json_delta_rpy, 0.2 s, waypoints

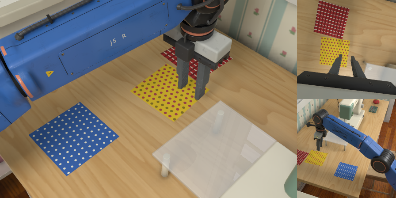R 66 -994 58, 1 -8 -100, -100 -8 0, 37. Camera -257 -545 615, 48 -47 -74, -68 -73 2

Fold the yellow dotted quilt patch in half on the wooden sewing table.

{"arm": {"position": {"x": 3.3, "y": -6.3, "z": -34.3}, "rotation": {"roll": 3.2, "pitch": 0.7, "yaw": 0.3}}}
